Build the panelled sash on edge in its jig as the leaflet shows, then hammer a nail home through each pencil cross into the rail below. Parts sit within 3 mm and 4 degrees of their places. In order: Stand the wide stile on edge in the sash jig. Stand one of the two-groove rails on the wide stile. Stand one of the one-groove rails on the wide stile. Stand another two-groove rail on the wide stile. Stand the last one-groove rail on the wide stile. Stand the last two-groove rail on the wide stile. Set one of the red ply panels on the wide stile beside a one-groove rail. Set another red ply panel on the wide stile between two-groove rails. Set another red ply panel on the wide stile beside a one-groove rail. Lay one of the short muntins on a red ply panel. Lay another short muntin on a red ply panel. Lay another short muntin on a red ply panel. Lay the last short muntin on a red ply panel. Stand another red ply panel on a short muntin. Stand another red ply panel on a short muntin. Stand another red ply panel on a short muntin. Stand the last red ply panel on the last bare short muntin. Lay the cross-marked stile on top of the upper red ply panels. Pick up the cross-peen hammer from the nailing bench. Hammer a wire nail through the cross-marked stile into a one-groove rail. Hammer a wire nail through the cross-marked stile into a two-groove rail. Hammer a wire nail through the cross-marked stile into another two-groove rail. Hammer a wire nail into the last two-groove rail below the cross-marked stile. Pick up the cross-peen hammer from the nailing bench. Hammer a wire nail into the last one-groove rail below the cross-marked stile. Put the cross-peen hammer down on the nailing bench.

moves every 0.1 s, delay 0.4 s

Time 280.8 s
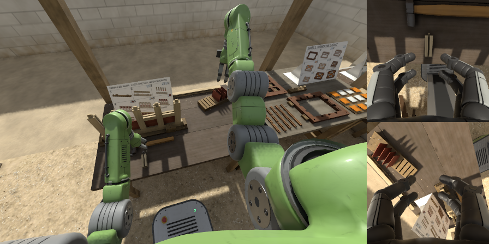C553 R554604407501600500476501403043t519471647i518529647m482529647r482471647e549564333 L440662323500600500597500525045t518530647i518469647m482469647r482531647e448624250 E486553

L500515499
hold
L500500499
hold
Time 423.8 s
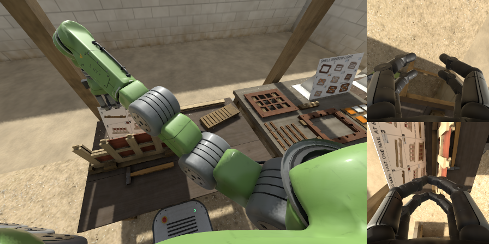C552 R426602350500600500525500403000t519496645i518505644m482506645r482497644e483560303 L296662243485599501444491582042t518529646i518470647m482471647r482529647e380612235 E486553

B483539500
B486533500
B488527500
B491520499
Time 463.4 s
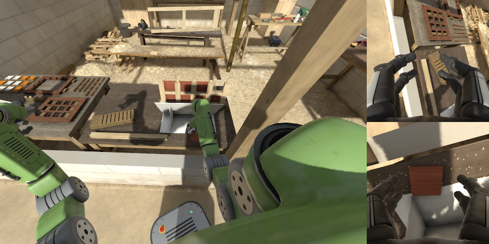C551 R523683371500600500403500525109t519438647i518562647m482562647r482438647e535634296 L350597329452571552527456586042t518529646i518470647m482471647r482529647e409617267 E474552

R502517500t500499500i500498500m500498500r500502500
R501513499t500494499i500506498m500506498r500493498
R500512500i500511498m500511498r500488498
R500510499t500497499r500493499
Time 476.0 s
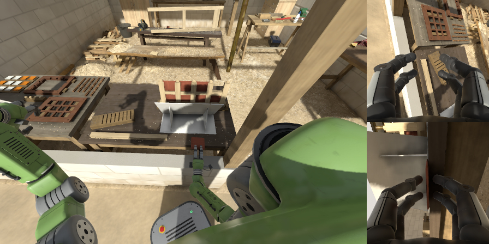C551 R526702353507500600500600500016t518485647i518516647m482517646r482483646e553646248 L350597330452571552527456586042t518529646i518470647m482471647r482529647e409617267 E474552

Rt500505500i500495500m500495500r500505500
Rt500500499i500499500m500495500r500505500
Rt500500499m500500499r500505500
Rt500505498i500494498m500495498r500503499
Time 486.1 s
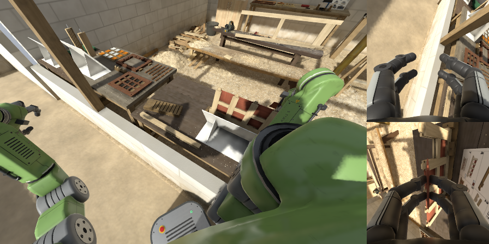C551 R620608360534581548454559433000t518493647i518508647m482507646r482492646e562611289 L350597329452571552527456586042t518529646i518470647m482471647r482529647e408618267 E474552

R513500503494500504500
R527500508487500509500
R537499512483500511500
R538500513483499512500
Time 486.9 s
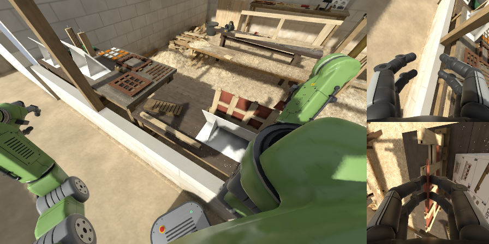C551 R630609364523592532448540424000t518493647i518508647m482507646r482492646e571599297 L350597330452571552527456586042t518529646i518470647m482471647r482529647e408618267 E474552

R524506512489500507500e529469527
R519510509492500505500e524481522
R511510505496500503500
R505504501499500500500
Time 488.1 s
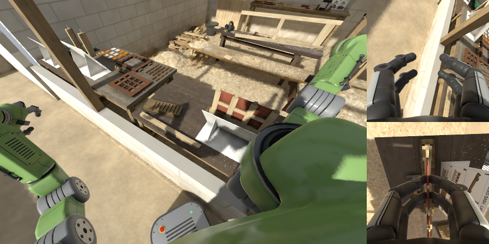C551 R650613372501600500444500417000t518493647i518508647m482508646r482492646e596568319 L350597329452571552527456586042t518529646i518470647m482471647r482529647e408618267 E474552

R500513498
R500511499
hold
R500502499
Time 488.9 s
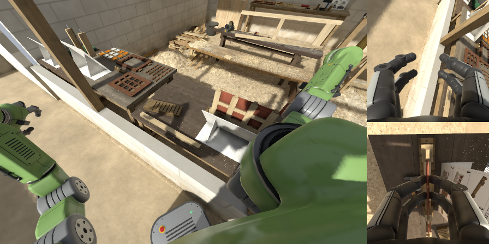C551 R650622373500600499446499416000t518493647i518508647m482508646r482492646e596574320 L350597329452571552527456586042t518529646i518470647m482471647r482529647e408618267 E474552

R499500498
R499499498
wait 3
R500512498
R500524499
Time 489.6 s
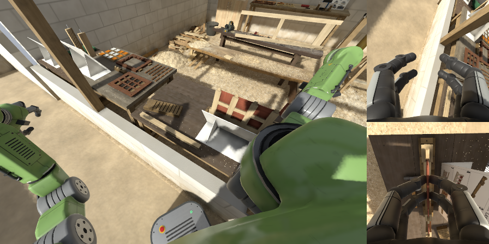C551 R649622372500600499446499416000t518493647i518508647m482508646r482492646e596574320 L350597329452571552527456586042t518529646i518470647m482471647r482529647e408618267 E474552

R500532499
R500531499
R499528498
R500520499
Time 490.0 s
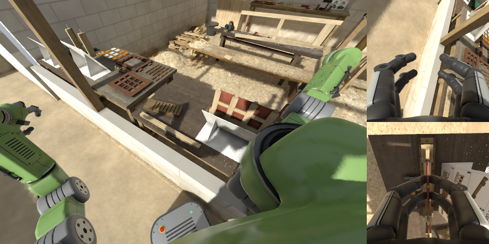C551 R649627372500600499446499416000t518493647i518508647m482508646r482492646e596578320 L350597330452571552527456586042t518529646i518470647m482471647r482529647e408618267 E474552

R500515499
R500512499
R499509498
R500503499
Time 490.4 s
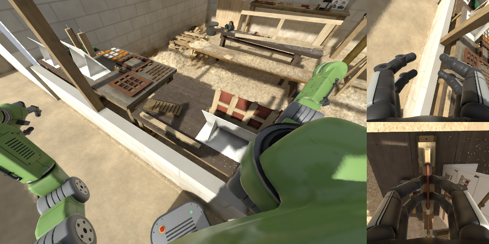C551 R649637372500600499446499416000t518493647i518508647m482508646r482492646e595584319 L350597329452571552527456586042t518529646i518470647m482471647r482529647e408618267 E474552

hold
hold
Rt500511495i500483492m500485493r500515493
Rt500504499i500494498m500495498r500505498
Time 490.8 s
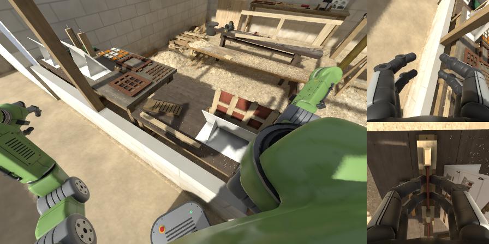C551 R649641373500600499446499416000t518493647i518508647m482508646r482492646e595587319 L350597329452571552527456586042t518529646i518470647m482471647r482529647e408618267 E474552

Rt500499500i500501500m500501500r500499500
Rt500499500i500501500m500501500r500499500
Rt500498500i500501500m500501500r500499500
Rt500498500i500502500m500502500r500498500
Rt500494499i500505499m500505499r500494499
Rt500493499i500507499m500507500r500492500
Rr500494501
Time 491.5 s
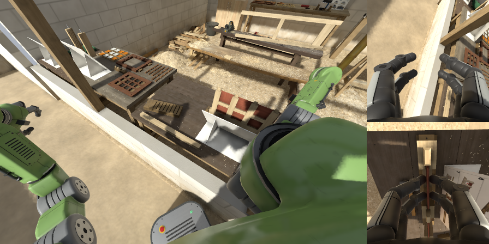C551 R649641373500600499446499416004t518490647i518510647m482510647r482490646e595587319 L350597329452571552527456586042t518529646i518470647m482471647r482529647e408618267 E474552

Rr500498501
hold
hold
R500485498 L511508503499501497500t500506500i500495499m500494500r500506500
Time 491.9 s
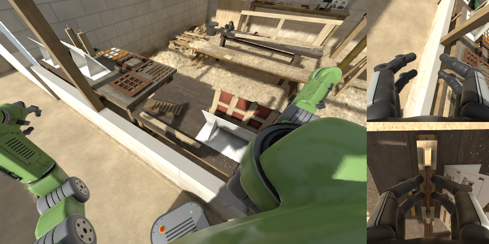C551 R649641372500600499446499416016t518483646i518516646m482516647r482483646e595587319 L350597329452571552527456586042t518529646i518470647m482471647r482529647e408618267 E474552

R498471499500499500500 L524517507498502495500
R488464505500496500500 L536525511497503493500i500495500
R475470512500492500500 L542529513497503491500
R459480518500487500500 L547532515496503490500
R448493521499485500500 L548533514496503490500
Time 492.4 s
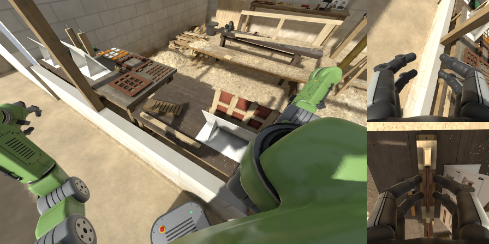C551 R649637372500600499446499416019t518483646i518517646m482517647r482484647e595584319 L353599331454572551526456586047t518532646i518468647m482469647r482532647e411619267 E474552

R441500522499484501500 L549533513495504491500
R440501521500484501500 L549532513495503491500
R440501519500485501500 L550533512494503492500
R441501518500486501500 L549533511494503492500
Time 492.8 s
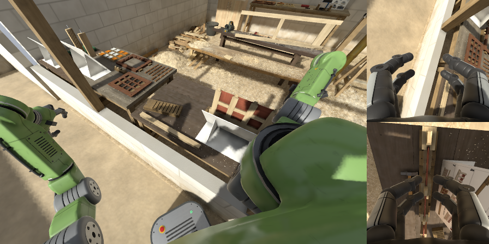C551 R637627378501600499457500410019t518483646i518517646m482517647r482484647e587582322 L371611336465580549525457587053t518534646i518465647m482466647r482535647e420624268 E474552

R440501519499487501500 L550532511494503492500
R440501519499488501500 L550532512494503493500
R441500519500489500500 L550532512494503494500
R441501518500489501500 L550533511493502494500
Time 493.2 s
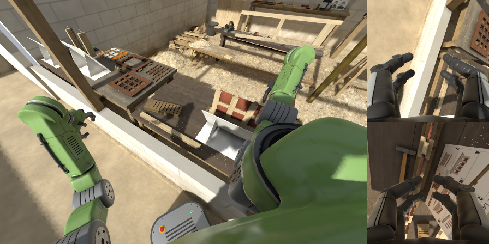C551 R614627387501600499478500403019t518483646i518517646m482517647r482484647e574585323 L392625342476587544524461589053t518534646i518465647m482465647r482535647e430628268 E474552

R441500518500489501500 L549533510493502494500
R441500518500489501500 L549533510493502494500
R441500518500490500500 L549533510492502495500
R441500518500490500500 L549533510492502495500
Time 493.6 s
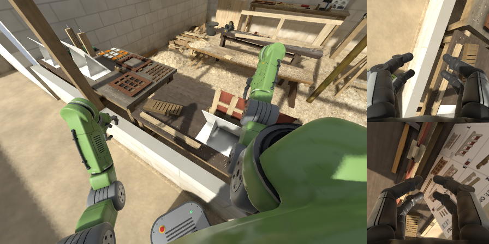C551 R589627395502600499494499400019t518483646i518517646m482517647r482484647e561585326 L413638347486592537524467591053t518534646i518465647m482465647r482535647e439631268 E474552

R441500517501490501500 L549534509492502496500
R440500517501490501500 L550535508492502496500
R440500516501490501500 L549535507491502497500
R441500516500491500500r500499500 L548535507491502498500
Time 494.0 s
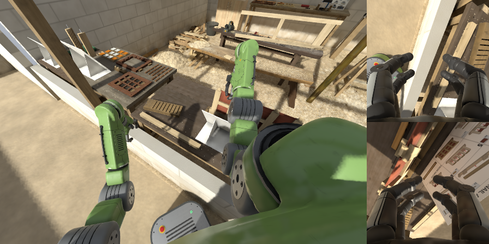C551 R565627403501600499510498400019t518483646i518517646m482517647r482484647e550585331 L433652352494596526524476594053t518534646i518465647m482465647r482535647e446632270 E474552

R443500515500491500500 L546536505491502498500
R446499513501491500500 L543533503492502499500
R456499509501493501500 L534527501494502499500
R469499506501495501500 L524519500496501499500
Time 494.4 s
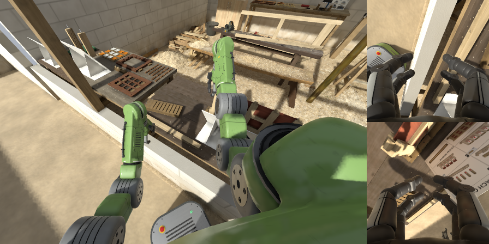C551 R540627410501600499524499403019t518483646i518517646m482517647r482484647e538583337 L454666355498599513525488596053t518534646i518465647m482465647r482535647e454629275 E474552

R484500502 L513510499
R494500500 L505504499500500500500
hold
hold
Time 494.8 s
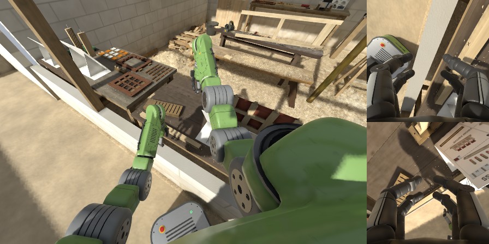C551 R520627415501600498534498406019t518483646i518517646m482517647r482483647e529579341 L470679356500600501528499596053t518534646i518465647m482465647r482535647e460625280 E474552

hold
hold
L498500500
L497501500
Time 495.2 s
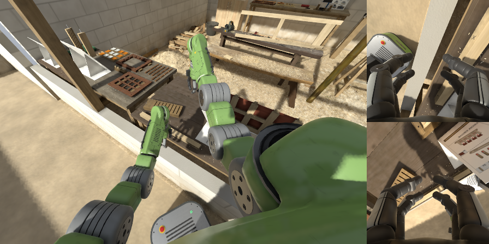C551 R517627416501600499536499407019t518483646i518517646m482517647r482483647e528579341 L472681356500600500528500596053t518534646i518465647m482465647r482535647e461624280 E474552

hold
hold
hold
B501501498
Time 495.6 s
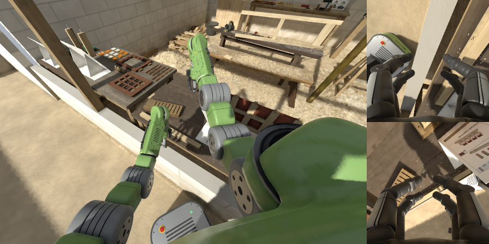C551 R517627416501600499536499407019t518483646i518517646m482517647r482483647e528579341 L472681356500600500528500596053t518534646i518465647m482465647r482535647e460624280 E474552

B508505490
B518513477
B530520463
B539526452
B546530445
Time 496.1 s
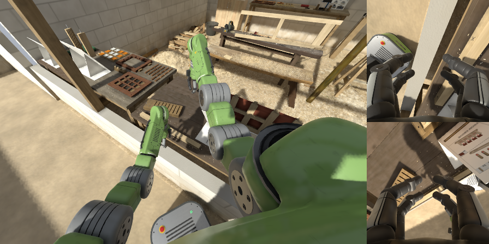C551 R517627416501600499536499407019t518483646i518517646m482517647r482483647e528579342 L471681357500600500528500596053t518534646i518465647m482465647r482535647e460624281 E474552

B547531443
B545529445
B539525451
B531520461
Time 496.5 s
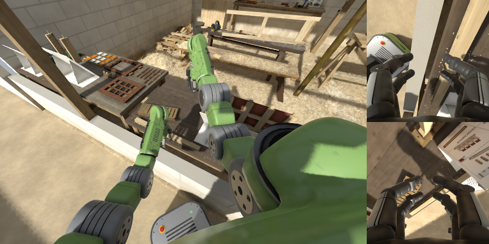C551 R517627416501600499536499407019t518483646i518517646m482517647r482483647e528579342 L471681357500600500528500596053t518534646i518465647m482465647r482535647e460624280 E474552

B520513475
B508506489
hold
hold
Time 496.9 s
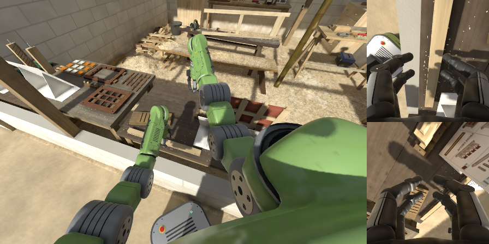C551 R518627416501600499536499407019t518483646i518517646m482517647r482483647e529579341 L472681356500600500528500596053t518534646i518465647m482465647r482535647e461624279 E474552

hold
hold
hold
hold
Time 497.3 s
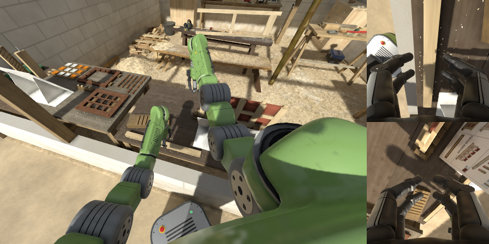C551 R518626416501600499536499407019t518483646i518517646m482517647r482483647e528579342 L471681356500600500528500596053t518534646i518465647m482465647r482535647e460625280 E474552

hold
hold
hold
L500503500
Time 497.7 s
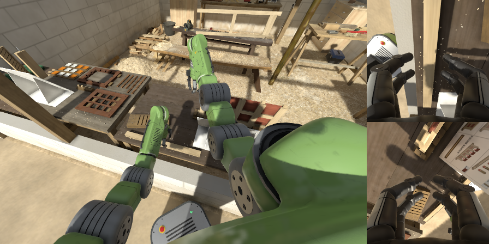C551 R518627416501600499536499407019t518483646i518517646m482517647r482483647e529579341 L472681356500600500528500596053t518534646i518465647m482465647r482535647e461624280 E474552

L501514501
L503526501
L503531501
L503528501
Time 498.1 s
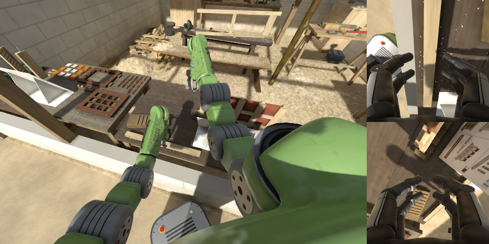C551 R517627416501600499536499407019t518483646i518517646m482517647r482483647e528579341 L472681357500600500528500596053t518534646i518465647m482465647r482535647e460624280 E474552

L501526500
L500522499
L500514499
L500505499
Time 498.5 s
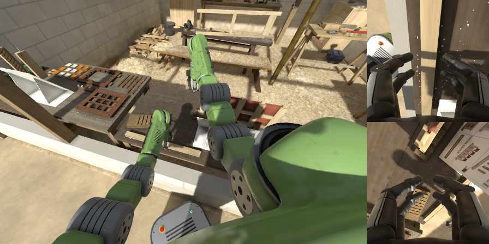C551 R517627416501600499536499407019t518483646i518517646m482517647r482483647e528579341 L473692357500600499528501596053t518534646i518465647m482465647r482535647e461623282 E474552

hold
hold
Lt500498500i500503500m500503500r500497500
Lt500495500i500505500m500505500r500495500
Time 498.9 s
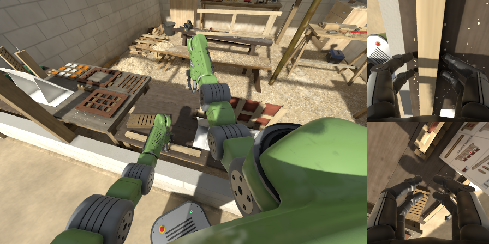C551 R517627416501600499536499407019t518483646i518517646m482517647r482483647e528579341 L473698357500600500528500596053t518534646i518465647m482465647r482535647e461622282 E474552

Li500505500
Lt500495500i500505500m500505500r500495500
Lt500495500i500506500m500505500r500495500
Lt500495500i500506500m500505500r500495500
Lt500495500i500506500m500505500r500495500
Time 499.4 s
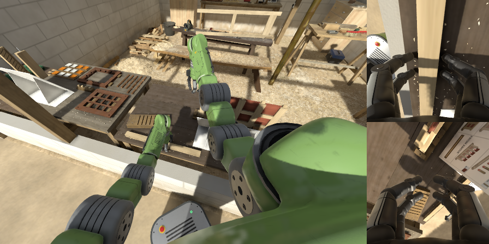C551 R517627416501600499536499407019t518483646i518517646m482517647r482483647e528579341 L473698357500600500528500596047t518531646i518468647m482468647r482532647e461622282 E474552

Lt500495500i500506500m500505500r500495500
Lt500498500i500506500m500505500r500495500
Lt500501500i500501500m500501500r500499500
Lt500487496i500519493m500518494r500483494
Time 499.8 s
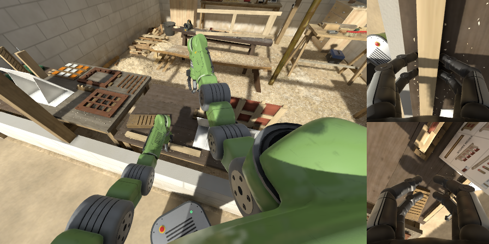C551 R517627416501600499536499407019t518483646i518517646m482517647r482483647e528579341 L473698357500600500528500596036t518526646i518474647m482473647r482527647e461622282 E474552

Lt500474490i500535483m500534484r500466484
Lt500466483i500546472m500545473r500455473
Li500545472r500457474
hold
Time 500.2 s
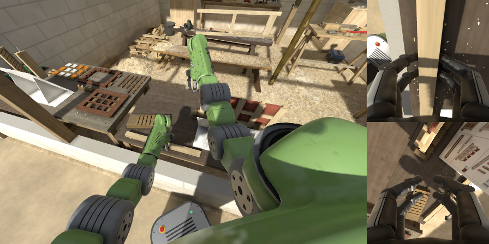C551 R517627416501600499536499407019t518483646i518517646m482517647r482483647e528579341 L473698357500600500528500596031t518524647i518477647m482477647r482524647e461622282 E474552

Lr500458475
Lt500469484
hold
hold
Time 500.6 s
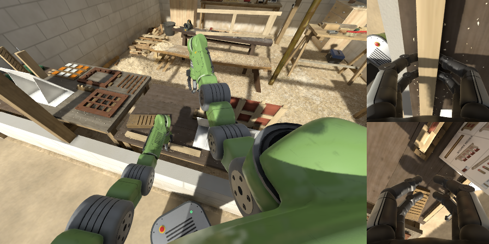C551 R517627416501600499536499407019t518483646i518517646m482517647r482483647e528579341 L473698357500600501528500596026t518521646i518479646m482478646r482521645e461623282 E474552

hold
hold
L500501498
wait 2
R494502495500507499500t500494500i500506500m500506500r500494500 L500487498
R487505491499516499500t500489500i500511500m500512500r500489500 L499473498499501500500
R480507486499524498500t500484500i500516500m500516500r500484500 L497463499500505504500
R477508483499528498500t500487500i500514500m500514500r500486500 L494464496500510509500
R476509482499530498500 L492471493500517514500
R475509482499531497500 L490480492499522518500
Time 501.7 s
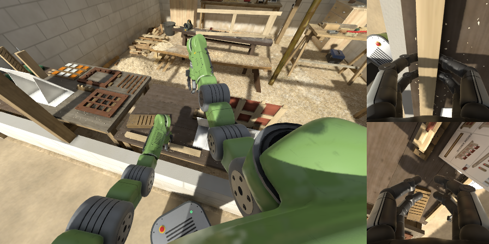C551 R515628414501600499526498403029t518477646i518522646m482522647r482478647e527580340 L473693357500600500528500596026t518521646i518479646m482478646r482521645e461624281 E474552

R476509482499531497500 L488491491498524520500
R476509482499531497500e487505492 L488497492498524521500e507503495
R477508482499531497500e488500491 L489500493497524521500e511507489
R477508481500531496500e488499490 L490499494497524522500e507506494
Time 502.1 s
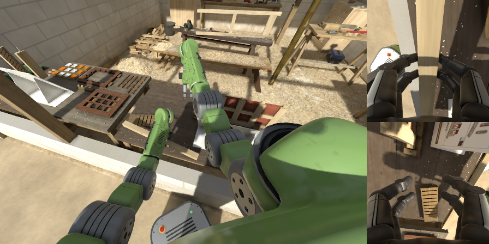C551 R506631408504600496484497401055t518464646i518535646m482535647r482465647e522586337 L469682355483599502548507588026t518521646i518479646m482478646r482521645e464625278 E474552

R479509480500531496500e488502489 L491497495496524522500e510510487
R478507480501531496500e489499489 L493494496496523522500e506506493
R479508479501531496500e489501489 L494494495495522522500e508510486
R479507479501531495500e489502489 L496490497495522522500e505507492
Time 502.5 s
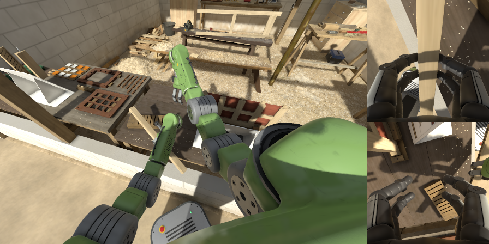C551 R496635401506600493443498418055t518464646i518536646m482535647r482464647e517588333 L464682352457590507569528567026t518521646i518479646m482478646r482521645e468629274 E474552

R481508478501531495500e490505490 L498489497494522522500e506510485
R481506479502531495500e490504490 L499486498494521523500e504506491
R482508478502530495500e491505489 L501486497494520523500e504509484
R482507478502530495500e491504489 L503484499494520523500e502506490
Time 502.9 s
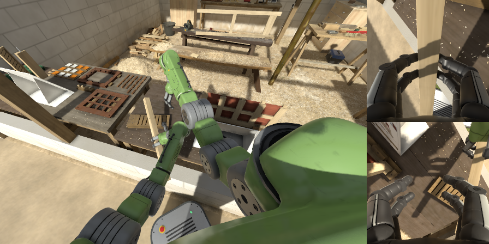C551 R488638393510599491413504450055t518464646i518536646m482535647r482464647e512589329 L460679351436574519574554540026t518521646i518479646m482478646r482521645e471632268 E474552

R483508478503531495500e492505489 L506485498493519524500e503509484
R483506478503531495500e492505489 L508486498494518525500r500459476
R484507477503531494500e492504488 L510494498494517524500
R485507477504530494500 L511501499494516523500
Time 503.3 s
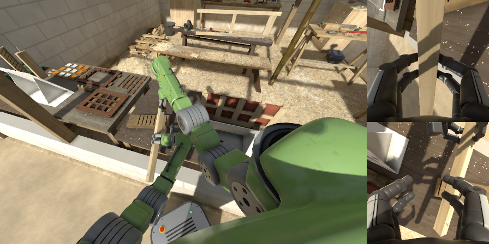C551 R480641385513599490401512491055t518464646i518536646m482535647r482464647e508591324 L460672351423554534560579513026t518521646i518479646m482478646r482521645e473635262 E474552

R489516477504527495500e496509487 L510507498495513519500e501503494
R493525480503523496500e499514487 L507508498497509514500e501506494
R498529486502514498500e501516491 L505504499499505507500
R502527492e503519494
